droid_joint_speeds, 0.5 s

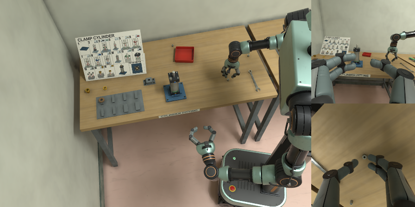R joints -25 35 104 33 -77 19, 287 -394 910, 0 1 -100, 98 -18 0, 22, tips 0 -20 145, 12 19 146, -12 19 147. L joints -11 11 83 113 -73 -20, 421 94 1081, 37 -92 11, -93 -37 0, 29, tips 0 24 129, 12 -23 131, -12 -23 131. Torso joints 943. Base. Camera 395 754 2317, 19 -52 -84, -97 -21 -9

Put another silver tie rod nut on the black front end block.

[0.03, -0.07, -0.11, -0.04, 0.06, -0.08, 0.82, 0.000, 0.000, 0.000, 0.000, 0.000, 0.000, 0.000, 0.000, 0.000, 0.00, 0.00, 0.00, 0.00, 0.00, 0.00, 0.77, 0.000, 0.000, 0.000, 0.000, 0.000, 0.000, 0.000, 0.000, 0.000, 0.000, 0.000, 0.000, 0.000]
